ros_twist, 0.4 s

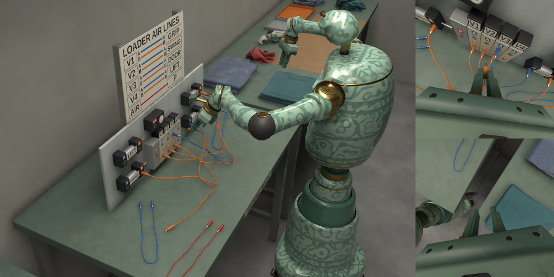R 400 -336 225, 15 15 -98, 71 -71 0, 26. L 545 368 200, 56 11 -82, 20 -98 0, 10. Base. Camera -201 1751 1234, 36 -74 -57, -89 -45 1

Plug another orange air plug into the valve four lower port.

right_twist: {linear: {x: 0.000, y: 0.000, z: 0.000}, angular: {x: 0.00, y: 0.00, z: 0.00}}
right_gripper: {position: 0.026}
left_twist: {linear: {x: 0.106, y: -0.123, z: -0.127}, angular: {x: -0.01, y: 0.00, z: -0.41}}
left_gripper: {position: 0.007}
cmd_vel: {linear: {x: 0.000, y: 0.000}, angular: {z: 0.000}}
